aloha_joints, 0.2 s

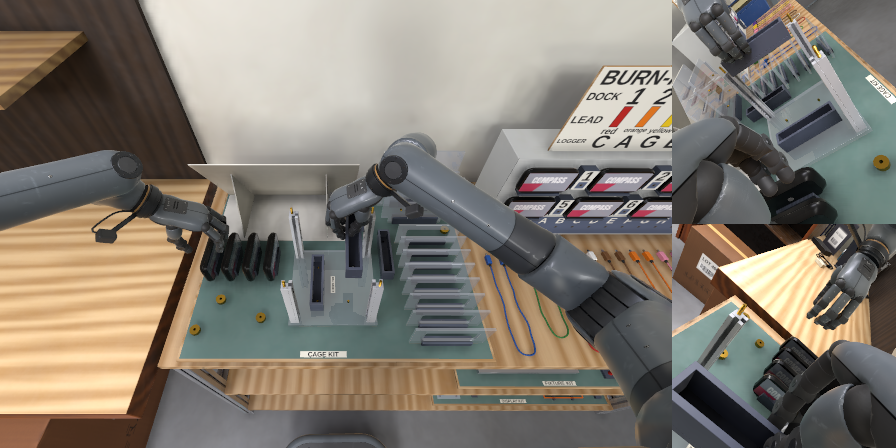R joints 38 37 -41 103 77 -72 -41, 527 -29 243, 4 2 -100, -4 100 1, 1, tips 17 37 124, 24 54 125, 6 54 124, -13 53 121. L joints 53 80 -72 99 124 -49 -71, 515 287 211, 0 0 -100, -16 99 0, 51, tips 17 -13 124, 27 -80 125, 6 -80 125, -16 -80 121. Torso joints 887. Base. Head -1 52. Camera 125 -1 775, 62 -1 -78, -1 -100 0
[0.931, 1.401, -1.259, 1.727, 2.171, -0.861, -1.231, 0.53, 0.017, -0.013, 0.124, 0.027, -0.080, 0.125, 0.006, -0.080, 0.125, -0.016, -0.080, 0.121, 0.664, 0.650, -0.722, 1.794, 1.339, -1.258, -0.716, 0.01, 0.017, 0.037, 0.124, 0.024, 0.054, 0.125, 0.006, 0.054, 0.124, -0.013, 0.053, 0.121, 0.887, 0.000, 0.000, 0.000, -0.011, 0.900]

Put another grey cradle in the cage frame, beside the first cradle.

[0.932, 1.403, -1.259, 1.731, 2.170, -0.859, -1.228, 0.53, 0.017, -0.013, 0.124, 0.027, -0.080, 0.125, 0.006, -0.080, 0.125, -0.016, -0.080, 0.121, 0.638, 0.602, -0.780, 1.703, 1.291, -1.190, -0.790, 0.00, 0.020, 0.057, 0.116, 0.023, 0.043, 0.120, 0.006, 0.051, 0.123, -0.013, 0.051, 0.121, 0.887, 0.000, 0.000, 0.000, -0.011, 0.900]
